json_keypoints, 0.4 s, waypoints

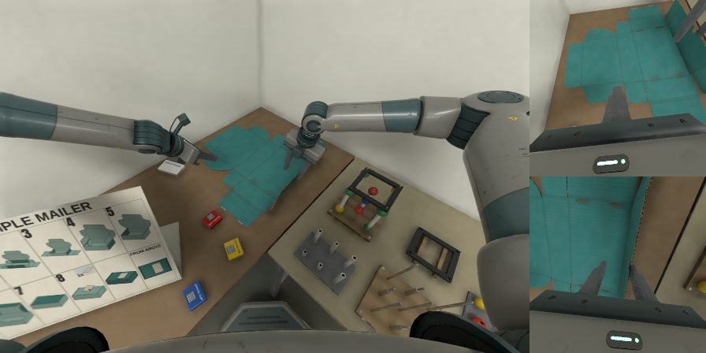R 623 -131 62, 11 12 -99, -66 -73 -16, 55. L 657 173 114, 48 -43 -77, -67 -75 0, 0. Base. Head -2 50. Camera 133 -2 623, 64 -2 -77, -4 -100 0
{"right": {"points": [610.2, -145.4, 180.7, 647.9, -103.7, 68.3, 598.8, -158.5, 56.2]}, "left": {"points": [599.3, 224.5, 206.4, 650.1, 165.7, 114.4, 663.4, 180.6, 114.4]}, "base": [0.0, 0.0, 0.000], "head": [-0.036, 0.872]}

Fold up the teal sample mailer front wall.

{"right": {"points": [550.7, -135.4, 161.6, 589.5, -91.7, 53.2, 553.7, -131.5, 38.5]}, "left": {"points": [599.8, 224.7, 206.4, 650.7, 165.8, 114.5, 664.0, 180.8, 114.5]}, "base": [-0.1, 0.0, 0.000]}
